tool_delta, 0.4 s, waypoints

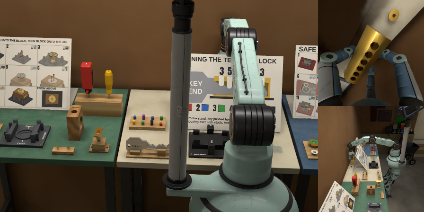R 293 1078 1947, 0 100 1, -5 -1 100, 45, tips 0 -47 147, 19 11 146, -19 11 145. Base. Camera 1163, 0 53 85, 100 -1 0

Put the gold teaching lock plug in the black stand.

R504490344493499500485t500506499i498495498m502495498 B500500500
